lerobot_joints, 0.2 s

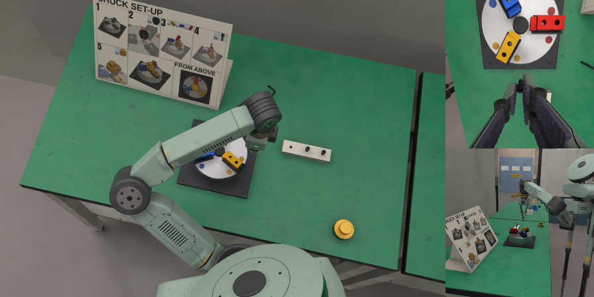R joints -51 117 58 115 52 103 -144, 556 -104 1026, 1 -1 -100, 93 -37 1, 9. Torso joints 567. Base. Camera 124 72 2256, 34 -7 -94, -16 -99 1
{"j1.pos": -51.4, "j2.pos": 116.8, "j3.pos": 58.1, "j4.pos": 115.0, "j5.pos": 51.8, "j6.pos": 103.3, "j7.pos": -144.2, "grip.pos": 7, "t1.pos": 567.4, "forward.pos": 0.0, "left.pos": 0.0, "turn_left.pos": 0.0}

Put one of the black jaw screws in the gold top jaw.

{"j1.pos": -59.7, "j2.pos": 115.2, "j3.pos": 56.5, "j4.pos": 119.3, "j5.pos": 50.9, "j6.pos": 102.9, "j7.pos": -151.1, "grip.pos": 0, "t1.pos": 567.8, "forward.pos": -0.2, "left.pos": 0.0, "turn_left.pos": 0.0}
